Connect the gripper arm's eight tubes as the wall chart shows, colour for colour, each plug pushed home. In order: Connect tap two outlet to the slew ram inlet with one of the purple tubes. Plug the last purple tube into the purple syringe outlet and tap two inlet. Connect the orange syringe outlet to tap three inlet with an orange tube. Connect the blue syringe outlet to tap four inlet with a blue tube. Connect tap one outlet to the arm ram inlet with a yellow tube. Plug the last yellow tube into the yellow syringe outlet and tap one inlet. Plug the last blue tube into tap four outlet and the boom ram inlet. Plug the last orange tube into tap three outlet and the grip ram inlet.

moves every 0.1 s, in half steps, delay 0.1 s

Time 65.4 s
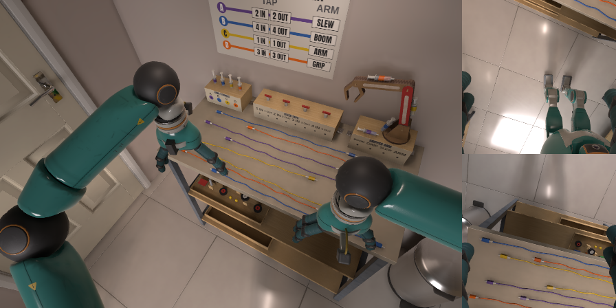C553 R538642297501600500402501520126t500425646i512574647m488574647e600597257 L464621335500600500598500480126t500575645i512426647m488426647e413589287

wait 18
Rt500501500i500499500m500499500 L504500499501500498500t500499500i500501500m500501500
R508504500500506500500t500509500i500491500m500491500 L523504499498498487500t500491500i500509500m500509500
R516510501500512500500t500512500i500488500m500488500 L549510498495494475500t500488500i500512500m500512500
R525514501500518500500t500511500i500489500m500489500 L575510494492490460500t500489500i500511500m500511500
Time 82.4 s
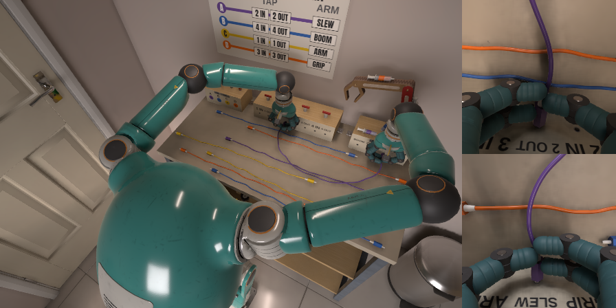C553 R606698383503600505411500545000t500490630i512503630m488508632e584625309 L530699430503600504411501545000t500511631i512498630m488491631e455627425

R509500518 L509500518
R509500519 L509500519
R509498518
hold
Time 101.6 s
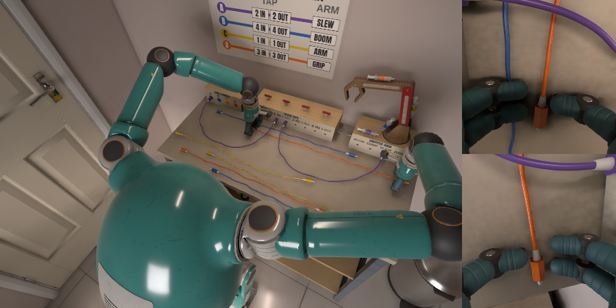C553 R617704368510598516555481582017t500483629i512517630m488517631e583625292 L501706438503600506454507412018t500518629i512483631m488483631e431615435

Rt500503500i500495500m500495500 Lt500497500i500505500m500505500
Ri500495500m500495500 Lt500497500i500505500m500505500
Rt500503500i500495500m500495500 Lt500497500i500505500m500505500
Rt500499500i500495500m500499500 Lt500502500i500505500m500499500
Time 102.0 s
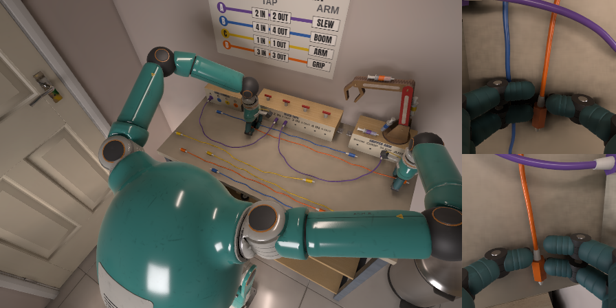C553 R617705368510598516555481582008t500486629i512511630m488511631e583625292 L501706438504600506454507412009t500514629i512489631m488488631e431615435

Ri500495500 Lt500502500i500505500m500499500
Rt500500499i500500499m500499499 Lt500497498i500502498m500504498
Rt500507496i500496497m500493496
Rt500514492i500492494m500488493
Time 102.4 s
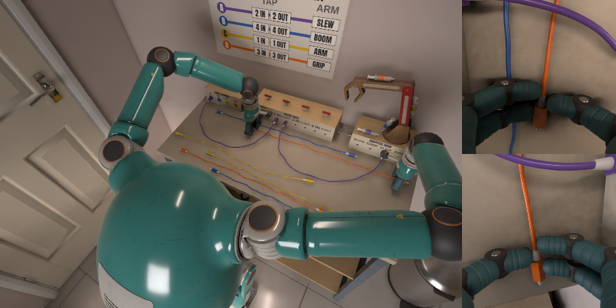C553 R617705368510598516555481582005t500486629i512506630m488510631e583625292 L501706438504600506454507412007t500515629i512494631m488489631e431615435

Rt500517489i500488492m500485491 L500498500t500497499
R500490500m500485491 L500490500
R498476499500498500500t500513492i500492496m500487493 L498478499t500497499i500501500
R484456497500490500500t500510495i500495498m500489495 L488462498500508500500m500504498
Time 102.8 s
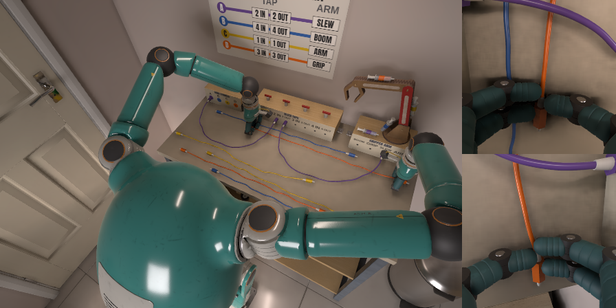C553 R617704368510598516555481582000t500490628i512504628m488509630e583625292 L501705438503600506454507412004t500513629i512494629m488490631e431615435

R463442497498480499500t500507496i500496498m500491496 L475452499499518502500t500496498i500502500m500505498
R436438509497466501500 L466446502499532502500t500495498
R417444524497456501500t500509495i500494497m500490495 L460450506501542504500i500502499m500506497e456476501
R405466544497452501500t500511493i500493496m500488494 L463464511501550504500t500494497i500503499e460484502
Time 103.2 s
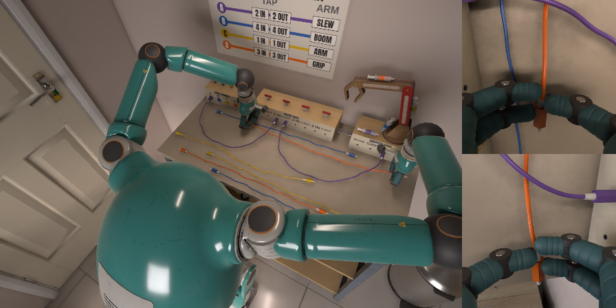C553 R609693368507598517542482589000t500490629i512504629m488509631e582623288 L496695438504600506442507419004t500513629i512494629m488490631e424610436

R401488557497450501500t500510494 L469478513499554504500t500493496i500504498m500507497e463496505
R398500565497448501500t500509495i500495497m500490495e506488556 L472490514499556504500
R398502565497448501500t500508495e504486562 L473496513501556504500t500492495i500504498m500508497
R399500563499448502500e502490568 L475496513501554504500i500504498
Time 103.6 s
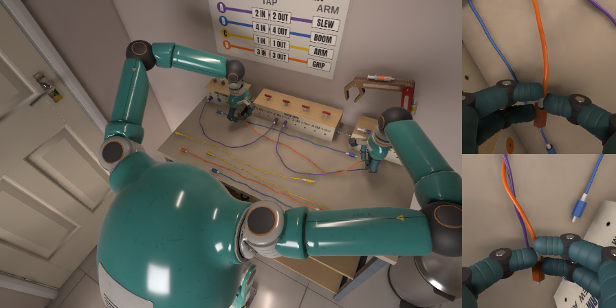C553 R588689379501599516507484598000t500490629i512504630m488509632e582621295 L489690440503600505415505447003t500512630i512496629m488491630e416609437

R399502563501448503500e500494567 L477500514501554504500t500491495m500509497
R398500565504450501500e496494572 L479502514499554502500i500504498m500509496
R398500565504450501500e493496575 L476502516499554502500
R397500562504450501500e488496578 L476502518501554504500t500490494i500505498
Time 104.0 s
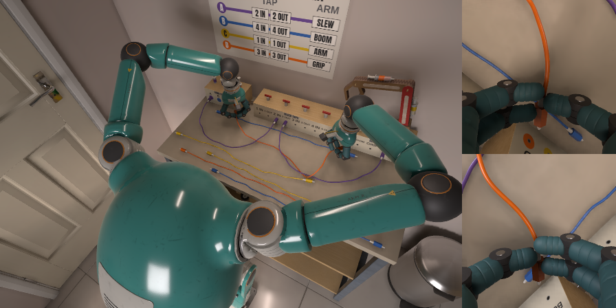C553 R566688392494599516469483594000t500490630i512504630m488509632e582619310 L484689443503600504401503485002t500512630i512496629m488491631e410610438

R399500563506450502500 L477504520501556504500
R400504565506448502500 L478510523499556502500t500488493i500506497m500511495
R408510566508448502500 L477514526499554502500t500489493i500505497m500510495
R433522561508452502500 L480522531501544503500
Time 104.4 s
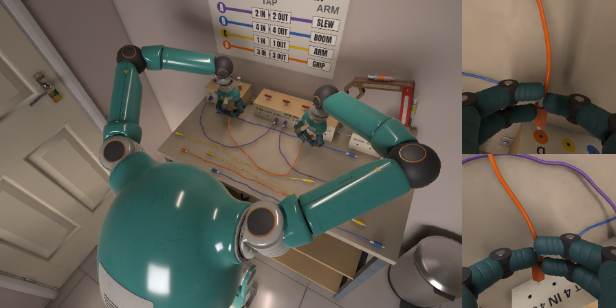C553 R543689406487598516436480574000t500490630i512504630m488509632e579619328 L479690447502600503403501526001t500512631i512497630m488491631e405613440

R459532552506460502500e480520557 L484528533501534503500e492514506
R480528538506472502500 L490524524499524502500
R491518522504484499500 L495514517500514500500m500510496
R497510510 L498508508
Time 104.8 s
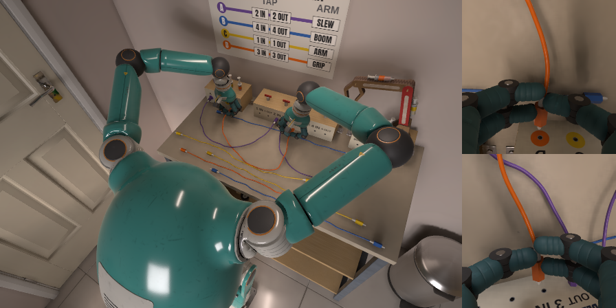C553 R533694417481597515418476551000t500490630i512504630m488509632e574623341 L475695454501600503414500551001t500512631i512497630m488491631e403617441

R499504502502498501500
hold
hold
hold
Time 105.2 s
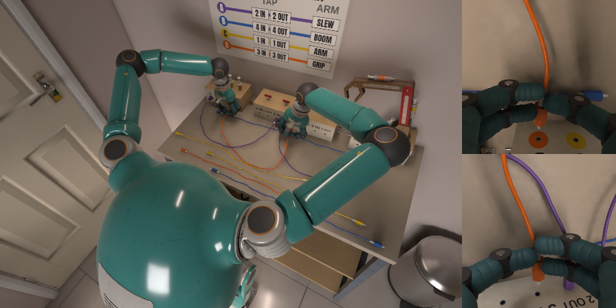C553 R532696418481597516416476548000t500490630i512504630m488509632e574625342 L474696455502600503415500553001t500512631i512497630m488491631e402618441

hold
R507504511 L508506509503498499500
R512510521498500499500 L514510517506496495500
R512512521497500501500 L513512519506494495500
